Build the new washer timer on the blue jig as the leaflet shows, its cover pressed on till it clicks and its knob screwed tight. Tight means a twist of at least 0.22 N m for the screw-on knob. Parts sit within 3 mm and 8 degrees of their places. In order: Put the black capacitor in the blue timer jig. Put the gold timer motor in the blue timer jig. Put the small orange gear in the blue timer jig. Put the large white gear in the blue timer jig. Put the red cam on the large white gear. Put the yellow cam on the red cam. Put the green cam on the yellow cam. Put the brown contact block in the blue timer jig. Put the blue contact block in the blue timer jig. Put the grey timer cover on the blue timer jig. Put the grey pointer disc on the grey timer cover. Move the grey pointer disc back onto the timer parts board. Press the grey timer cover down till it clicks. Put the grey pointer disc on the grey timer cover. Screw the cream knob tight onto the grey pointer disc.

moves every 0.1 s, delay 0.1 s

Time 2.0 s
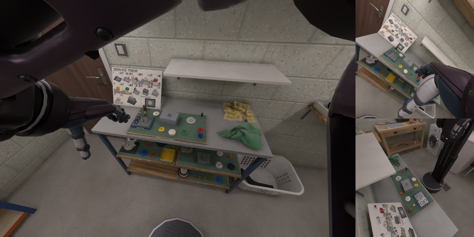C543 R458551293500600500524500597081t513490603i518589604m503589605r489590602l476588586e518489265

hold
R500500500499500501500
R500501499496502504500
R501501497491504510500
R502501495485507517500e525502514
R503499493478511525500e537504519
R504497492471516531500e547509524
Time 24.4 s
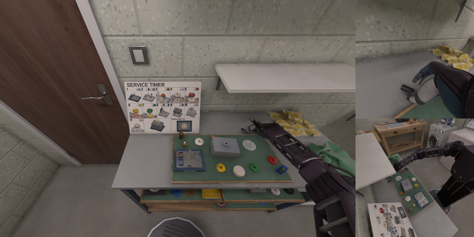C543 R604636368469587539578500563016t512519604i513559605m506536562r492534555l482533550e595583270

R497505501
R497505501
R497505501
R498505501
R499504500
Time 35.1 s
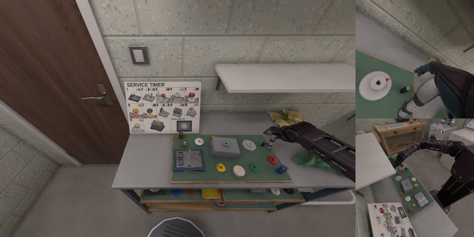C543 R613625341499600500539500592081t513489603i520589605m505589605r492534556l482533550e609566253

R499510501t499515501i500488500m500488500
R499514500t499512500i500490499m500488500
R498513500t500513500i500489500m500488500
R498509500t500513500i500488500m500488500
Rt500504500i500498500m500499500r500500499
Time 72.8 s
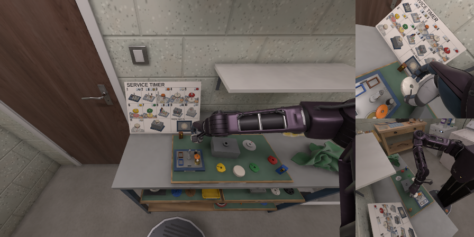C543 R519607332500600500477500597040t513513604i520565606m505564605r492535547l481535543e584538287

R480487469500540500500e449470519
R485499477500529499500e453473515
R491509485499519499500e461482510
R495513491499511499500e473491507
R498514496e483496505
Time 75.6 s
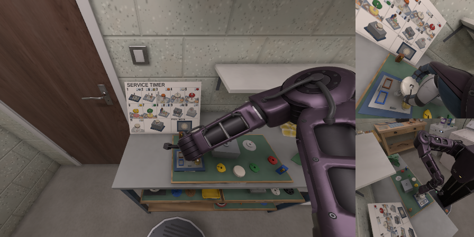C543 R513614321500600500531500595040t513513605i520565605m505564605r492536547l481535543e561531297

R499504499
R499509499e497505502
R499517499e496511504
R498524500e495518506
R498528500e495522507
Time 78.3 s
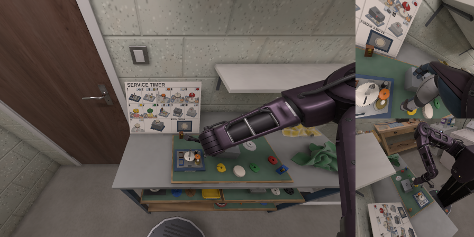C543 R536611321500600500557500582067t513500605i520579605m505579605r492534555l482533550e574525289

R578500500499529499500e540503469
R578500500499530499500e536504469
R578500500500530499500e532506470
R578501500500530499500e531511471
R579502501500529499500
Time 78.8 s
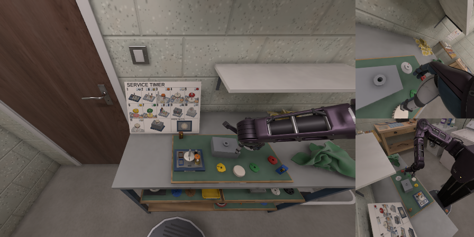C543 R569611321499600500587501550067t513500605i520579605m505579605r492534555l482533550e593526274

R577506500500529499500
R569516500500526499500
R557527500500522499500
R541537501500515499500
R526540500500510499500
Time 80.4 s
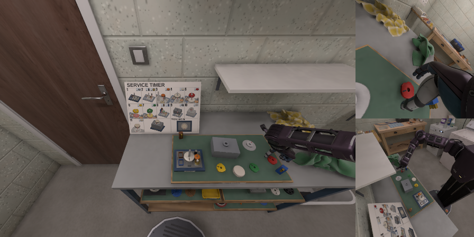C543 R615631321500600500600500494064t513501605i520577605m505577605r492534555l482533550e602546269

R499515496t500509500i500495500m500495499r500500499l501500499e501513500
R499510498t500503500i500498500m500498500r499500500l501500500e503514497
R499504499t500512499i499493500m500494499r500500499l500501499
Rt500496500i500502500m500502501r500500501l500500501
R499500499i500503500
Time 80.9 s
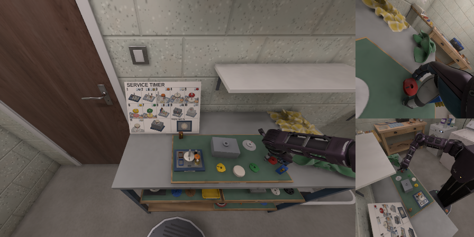C543 R615637320500600500600500493051t513508605i520572605m506572605r491534555l482533549e603551269

Rt499492500
Rt499494499m500503500
Rt500502500i500496500m500495500
Rt500504500
Rt500505500i500496500
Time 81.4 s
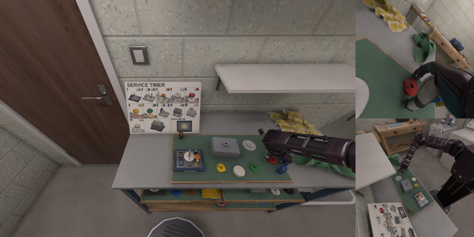C543 R615637320500600500600500494058t512503604i520574605m506572605r492534556l482533550e603551269

Rt500504500i500496500m500495500
Rt500504500i500495500m500495500
Rt500504500m500495500
Rt500504500i500495500m499495500
Rt500504500i500495500m499494500
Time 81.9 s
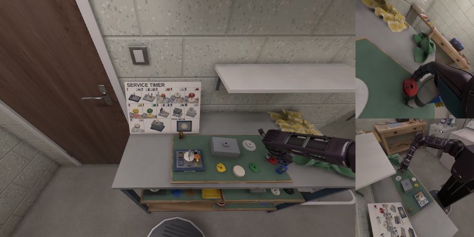C543 R615637320501600500600499494046t513509605i520567605m506568606r492534556l482533550e603551269

Rt500504500i500495500
Rt500504500i500494500m500494500
Rt500500499i500499500m500494500
Rm500494500
Rm500494500
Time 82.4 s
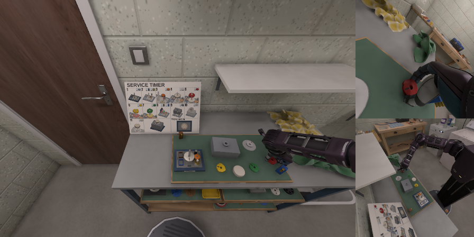C543 R615637320500600500600500494037t512512605i520562606m505563606r492534556l482533550e603551269

Rm500494499
R498501500m500493499
R498502500t500507500i500496499m500496498
R498503500t501518498i499491498m500493497r500500498l500501498
Rt502527495i499487497m500488496l501500498
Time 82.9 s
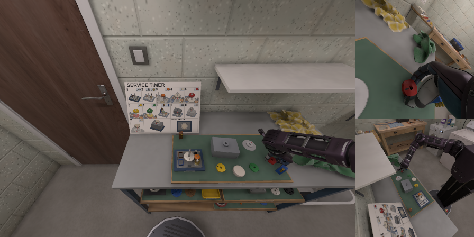C543 R615637320501600500600499494037t513511604i520561605m505559606r492534556l482533550e603552269

Rt502528493i499486496m500487495r500500497
Rt503528493i498486496m499486495l501500498
Ri498485496r500500498
Rr500500498l500500498
R499499499
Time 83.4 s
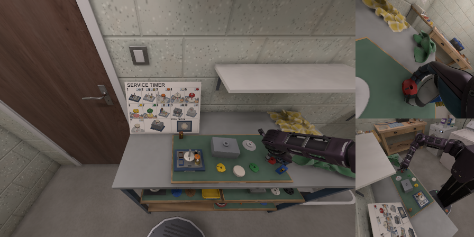C543 R615637320500600500600500494033t512514604i520560605m505558605r492534552l483533547e603552269

R499494499t503528492r500500498l500500498
R496482499500497500500
R489467500500493500500t502521496i499490498m501491498r500500498l500501498
R476456500500485500500t502520496r500500498
R461450500500476499500t502522495i498489498m500490497r500501498e505470484
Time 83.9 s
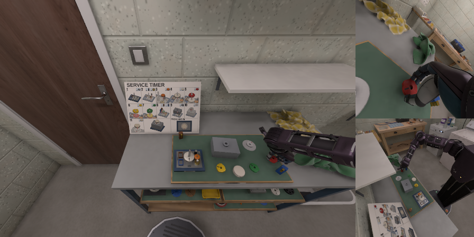C543 R613631319500600500600500497033t512514604i520560605m505558605r492534550l482533545e604548266

R445449501500465500500t502524494i498487497m499488495l500501499e503468484
R431451501500456500500t503527493i498486496m499487495e500469487
R423461500500451500500t503528493i498485496m500486495r499501499e497476493
R419473501500448500500t503528492e494481501
R419485501499448500500e492488509
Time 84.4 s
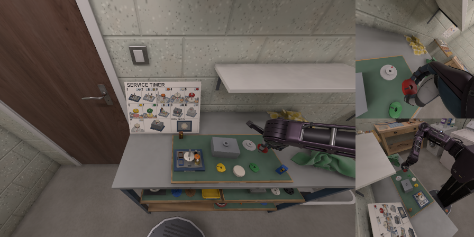C543 R587609320501600501585499553033t512514604i520560605m505558606r492535548l482535543e605534260

R419493502499448500500e490496516
R419499501499448501500e491507519
R419501501500447501500e490513522
R419501501500447501500
R418500502500447501500
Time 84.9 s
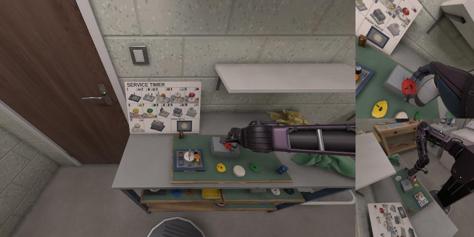C543 R550605321501600500516500599033t513514604i520560605m506558606r491535547l482535543e600533268

R422500502499450501500
R432500501500456501500e467492530
R447501501500466501500e471491524
R464503500500477501500e478495517
R478506500500487501500e488502511
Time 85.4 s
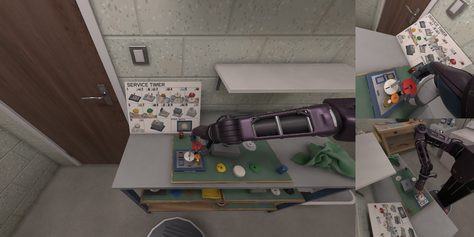C543 R519605322501600500448500586033t513514604i520560605m506558606r491535547l482535543e587531282

R490509500500494501500e494508507
R496509500t502520496i499489498m499491497r500501499e499508504
R499507500
hold
Ri499489497
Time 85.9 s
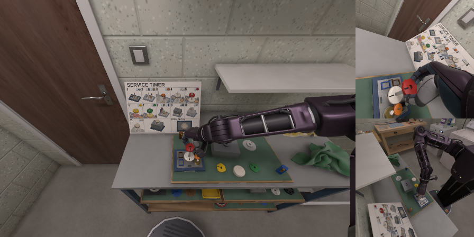C543 R512608322500600500435500576033t513514604i520560606m505558606r491536547l482535543e583533286

hold
hold
hold
R499501499
R500502498
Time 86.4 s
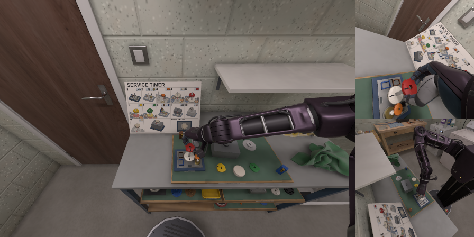C543 R512609322500600500435500576033t513513604i520560605m505558606r491536547l482535543e584533286

R500503497
R500504498
R499506499
R499506500
R499507500
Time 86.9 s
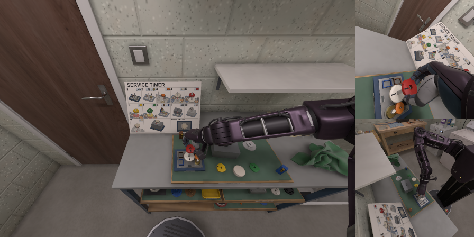C543 R512610322500600500435500576033t513513604i520560605m505558606r491536547l482535543e584535286

R499506500
R499506500
R498505500
R498504499
Rt501522495i498489497
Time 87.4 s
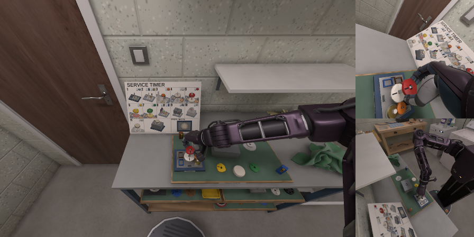C543 R512613322500600500435500576033t513513604i520560605m505558606r491536547l482535543e584538287

R499500499t501521495
hold
hold
R499501499
R499504499
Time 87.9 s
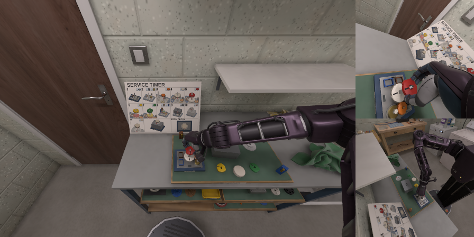C543 R512614322500600500435500576033t512514604i520560605m505558606r491536547l482535543e584538287

R499510499
R499517500
R499522500
R499524499
R499520499
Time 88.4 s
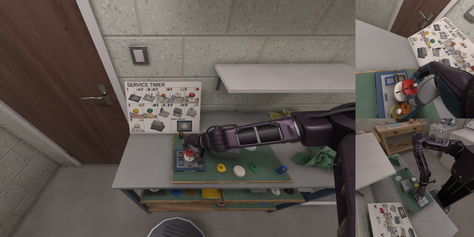C543 R512619322500600500435500576033t512514604i520560605m505558606r491536547l482535543e585544288

R499514499
R499507499t501522495
Rt501520496m501492498
hold
hold
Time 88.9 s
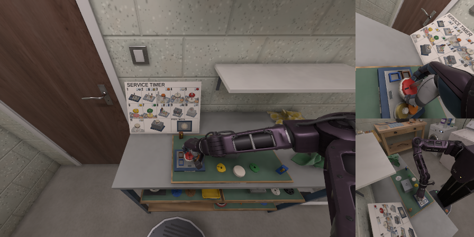C543 R512626322500600500435500576033t512514604i520560605m505558606r491536547l482535543e585550288

Rt502517497i499491498
R499499499t501507499i500496499m500497499
Rt500499500i500501500m500501500
Rt500497500i500503500m500503500
Rt500495500i499504500m500504500
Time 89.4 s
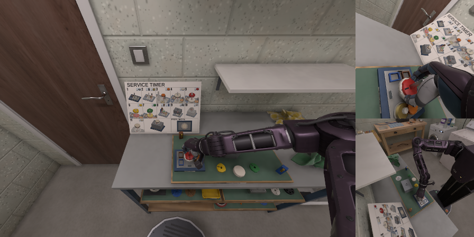C543 R512626322500600500435500576034t512513604i520561605m506559606r491536547l482535543e585549288

R499498500t500487500i499514500m499517499r500499503l500500501
R498494500500504500500t501491500i500512500m499517499l500498505
R498487500500510500500t501495500m500511499r500499506e500493500
R498474499500520500500t501500500m500502499l500499502e499489500
R499462499501529500500t500501500l501500501e497484501
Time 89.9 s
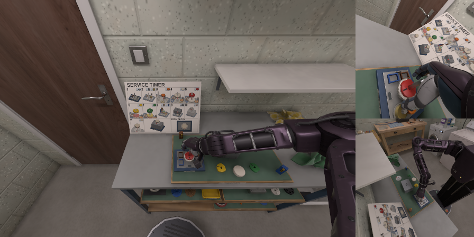C543 R512624322500600500439500579061t512502604i520575605m505577606r491535550l482533547e585549288

R503462497500540500500r500500502l501500501e490485505
R509469496500547500500m500499500e482479509
R521482493500552500500l500500501e476466509
R534491489500553499500r500500501l500500502e475454504
R551497484500554499500e480451496
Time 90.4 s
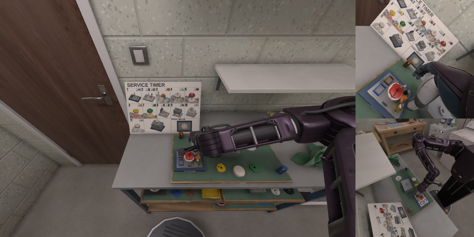C543 R516609320499600500499500600060t512503604i520575605m505575605r491534554l482533548e579539291

R560499482500552499500e487456490
R559505482500546499500r500499501e490465490
R550512485499538499500e490478495
R535524489499527499500e492500504
R522535493499518499500e495520512
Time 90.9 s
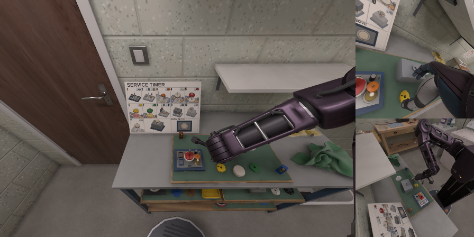C543 R541610313499600501570500572060t512503604i520575605m505575605r491534556l482533550e573521288

R510541497e497533516
R503540499e495535516
R499532499e496528512
R498521499e495518508
R499510499
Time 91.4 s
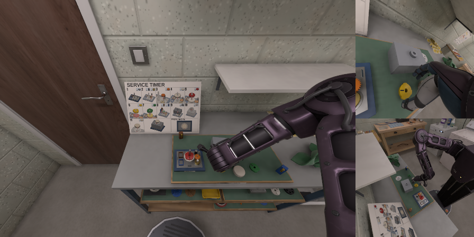C543 R547628311500600500580500560060t512503604i520575605m505575605r491534556l482533550e571533293

hold
R499500499
hold
hold
R501503499t500501500i500499500
R504506499
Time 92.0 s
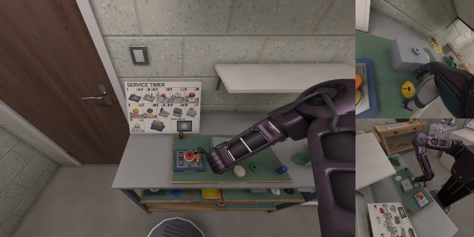C543 R547630311500600500580500560060t512503604i520575605m505575605r491534556l482533550e571535294

R506512499500501500500
R505515499
R503514499
R501509500
hold
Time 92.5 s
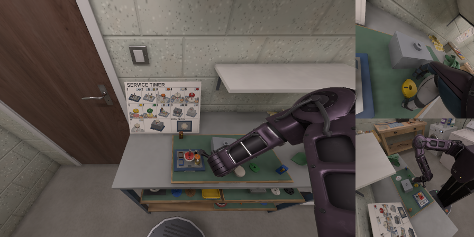C543 R549636311500600500581500559059t513504604i520574605m505575605r491534556l482533550e572540295

hold
hold
Rt500505500i500495500m500495500
hold
Rt500505500i500495500m500495500
Rt500505500i500495500m500495500
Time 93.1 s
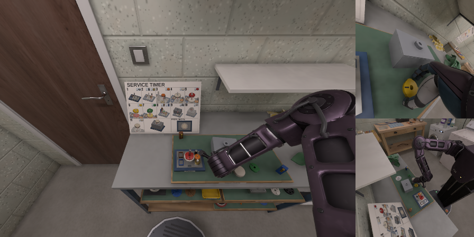C543 R550637311500600500581500559051t513508604i520570605m505572605r491534556l482533550e573541295

Rt500505500i500495500m500495500
Ri500495500m500495500
Rt500504500i500495500m500495500
Rt500504500i500495500m500495500
Rt500504500i500495500m500495500
